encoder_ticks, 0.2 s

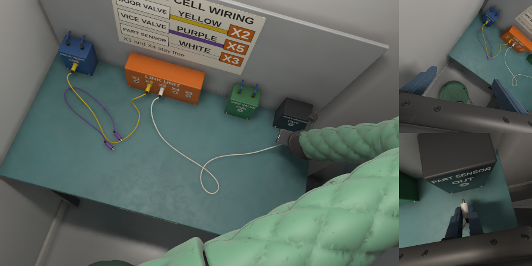R joints 19 105 -91 101 -9 -15 139, 263 -921 71, 33 -32 -89, -69 -73 0, 13. L joints 170 -5 -146 144 30 -2 -16, 466 -30 528, 36 -24 -90, -36 -93 11, 110. Torso joints 935. Camera 132 -349 1106, 25 -27 -93, -49 -87 12
2265,3242,1014,3194,1941,1881,3635,13,3980,1989,385,3692,2392,2024,1861,110,935

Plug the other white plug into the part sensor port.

2266,3241,1013,3193,1940,1881,3635,0,3980,1990,384,3693,2392,2023,1861,110,935
